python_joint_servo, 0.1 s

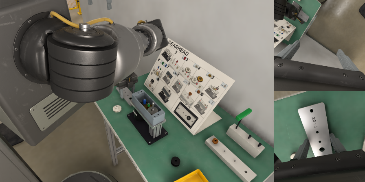R joints 74 -7 -124 62 -55 -1 -82, 503 -12 839, 0 0 -100, 91 -41 0, 60. L joints 118 18 -110 81 -84 27 150, 583 188 1256, 0 0 -100, 0 100 0, 110. Torso joints 894. Base. Camera -92 -473 1554, 61 41 -68, 55 -83 0
right.servo_j([1.288, -0.127, -2.161, 1.087, -0.958, -0.015, -1.425])
right.gripper.move(0.060)
left.servo_j([2.053, 0.316, -1.916, 1.413, -1.466, 0.480, 2.613])
left.gripper.move(0.110)
torso.move(0.894)
base.move(0.000, 0.000, 0.000)

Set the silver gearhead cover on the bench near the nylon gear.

right.servo_j([1.283, -0.127, -2.163, 1.085, -0.955, -0.018, -1.426])
right.gripper.move(0.050)
left.servo_j([2.054, 0.316, -1.916, 1.415, -1.466, 0.479, 2.615])
